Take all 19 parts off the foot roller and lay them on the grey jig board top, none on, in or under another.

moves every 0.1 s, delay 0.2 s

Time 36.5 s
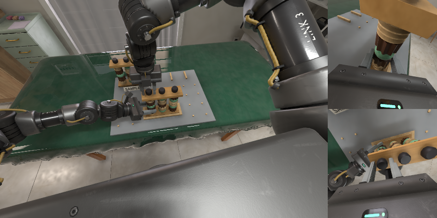C558 R484603337500600500600500493038e542510337 L488633338584541536540500408045e376584286

R500500501500554500500
R500501500500554500500e500501500
R501501500499554500500e500498499
R501500501500554500500
R501500501500554500500e501500500
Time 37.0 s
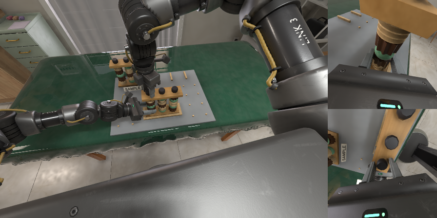C558 R484603337500600500560500420038e542513339 L488633338584541536540500408045e376584286

R500501500500553500500e500498499
R500500500500554500500
R500500500500554500500e501506503
R500501501500552500500e501502501
R500500501500542500500e500495498
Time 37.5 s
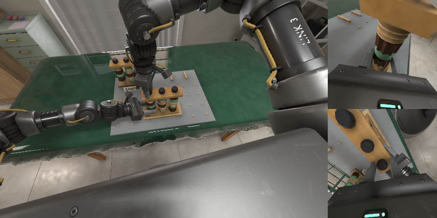C558 R485603337500600500459500409038e543514339 L488633339584541536540500408045e376584286

R500500501500532500500
R500500500500518500500
hold
hold
R500500501500499501493
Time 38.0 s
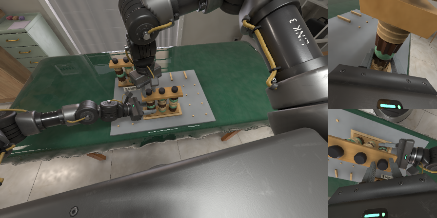C558 R484603337500600500421500438038e542514339 L488633338584541536540500408045e376584286

hold
hold
R501500500500500500493
hold
hold
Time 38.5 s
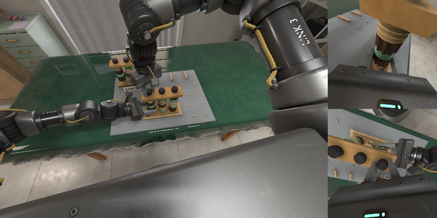C558 R484603337499600500422500438029e543514339 L488633338584541536540500408045e376584286

hold
R501500501500500499493
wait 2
R501497500
R501494500500498500500
R501494500500490500500
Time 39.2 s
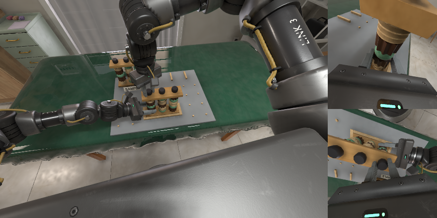C558 R484603337499600500422500438029e543514339 L488633338584541536540500408045e376584286

R501494500500478500500e499490495
R501494500500464500500
R501494500500452500500
R501494500500447499500e497486493
R501494500500446499500
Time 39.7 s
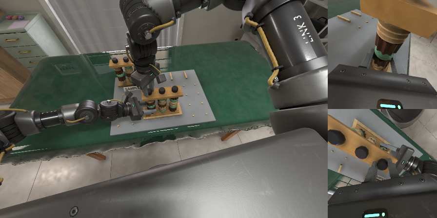C558 R485602337499600500459499409029e543511338 L488632338584541536540500408045e376584286

R501494500500446500500
R500494500500445500500e498486493
R500494500500446500500
R500494500500446500500
R500494500500446500500e497486491
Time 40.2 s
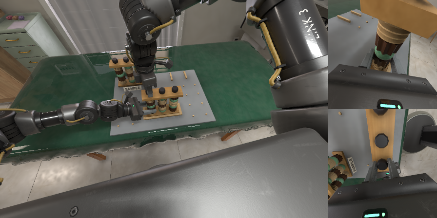C558 R485603337500600499543499410029e541507335 L488632338584541536540500408045e376584286

R500494500500446500500
R501494500500446500500
R501495500500446500500e497486491
R501495500500446500500
R500495500500446500500
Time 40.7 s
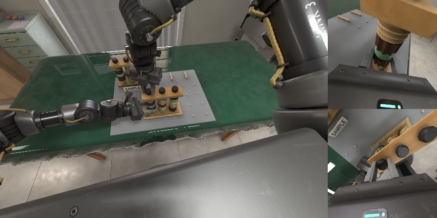C558 R485602337500600500600500493029e539501331 L488632338584541536540500408045e376584286

R501495500500447500500
R501494500500446500500e496487490
R501495499500447500500
R501495499500447500500
R501495500500446500500e499494495
